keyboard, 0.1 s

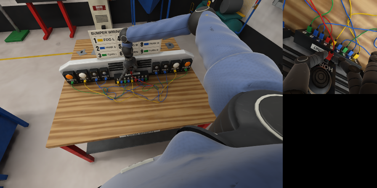R -87 756 806, 4 98 19, -82 14 -56, 64, tips 0 -17 177, 15 125 157, -15 15 178. Base. Head -30 53. Camera 1751, 0 80 60, 100 0 0

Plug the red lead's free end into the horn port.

> a1 f1 w2 x15 B 0 0 -0.1
